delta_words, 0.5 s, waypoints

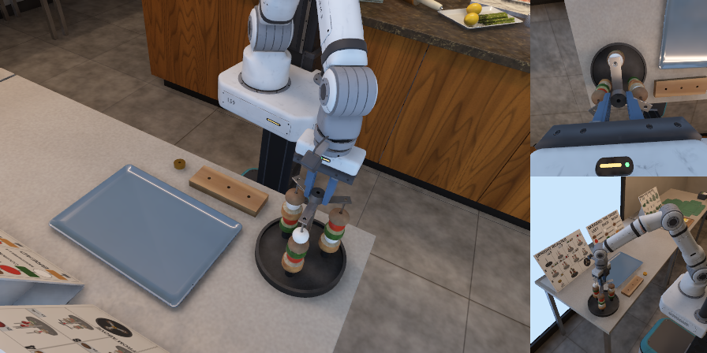R 151 498 473, 0 100 0, -88 0 47, 27. Base. Camera 708, 7 70 71, 99 -10 0

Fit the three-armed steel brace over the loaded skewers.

R down 5 close 6 B501500500
